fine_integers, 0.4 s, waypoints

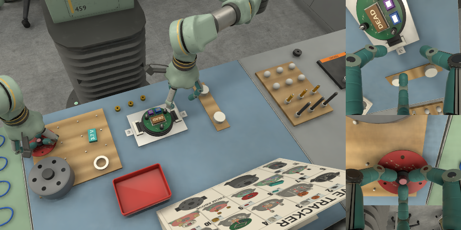R 429 -280 16, 0 0 -100, -50 -87 0, 21, tips 0 -20 132, 16 9 133, -15 8 132. L 471 146 97, 0 0 -100, -99 -11 0, 62, tips 0 39 146, 34 -19 146, -34 -19 146. Base. Camera 845 -93 721, -44 27 -86, 40 91 8
42851,-27952,1643,-30330,8137,-27,2076,0,-2000,13226,1567,881,13251,-1504,828,13237,47061,14569,9722,-23330,20966,29,6167,0,3886,14637,3359,-1939,14641,-3367,-1940,14637,0,0,0

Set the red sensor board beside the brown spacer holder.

42861,-27956,1037,-30323,8138,-67,626,0,-1615,13056,1013,589,12894,-974,567,12930,47392,7104,8920,-22358,21980,-84,6212,0,3898,14622,3370,-1996,14649,-3405,-1951,14643,11,-7,-2
